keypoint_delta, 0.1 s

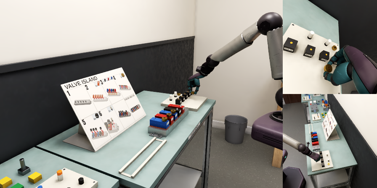R 320 400 1324, 0 100 0, -67 0 74, 9, tips 15 31 124, 15 65 125, 6 44 64, -10 41 57, -21 40 52. Base. Camera 472, -1 29 96, 100 3 0

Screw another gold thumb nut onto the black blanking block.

R475471451497500509505500492t501512497i502487496m500500499r499500500l500500500 B500500500
